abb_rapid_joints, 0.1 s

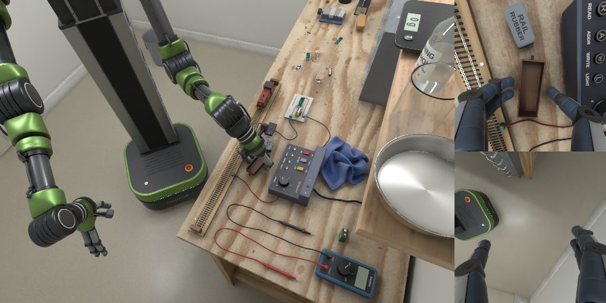R joints -6 62 15 15 -115 22, 687 -134 916, 0 0 -100, 97 -26 0, 126, tips 0 -75 146, 12 74 147, -12 74 147. L joints 13 20 85 -18 -64 -163, 640 395 888, 1 13 -99, 86 50 7, 52, tips 0 35 146, 12 -34 146, -12 -34 147. Torso joints 651. Camera 1125 213 1741, -55 10 -83, 33 94 -11
T_ROB_R: MoveAbsJ [-5.8,62.3,15.2,14.7,-114.9,22.4], vmax, fine, tool0;
T_ROB_R: g_MoveTo 126.1;
T_ROB_R: Set_thumb [0.0,-74.8,145.6];
T_ROB_R: Set_index [11.5,73.6,146.7];
T_ROB_R: Set_middle [-11.5,73.6,146.7];
T_ROB_L: MoveAbsJ [12.6,20.0,85.0,-18.5,-64.0,-162.5], vmax, fine, tool0;
T_ROB_L: g_MoveTo 51.7;
T_ROB_L: Set_thumb [0.0,34.9,145.5];
T_ROB_L: Set_index [11.5,-34.1,146.5];
T_ROB_L: Set_middle [-11.5,-33.9,146.7];
Set_torso [651.4];

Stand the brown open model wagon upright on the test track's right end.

T_ROB_L: g_MoveTo 29.3;
T_ROB_L: Set_thumb [0.0,22.7,145.5];
T_ROB_L: Set_index [11.5,-21.8,146.5];
T_ROB_L: Set_middle [-11.5,-21.7,146.7];
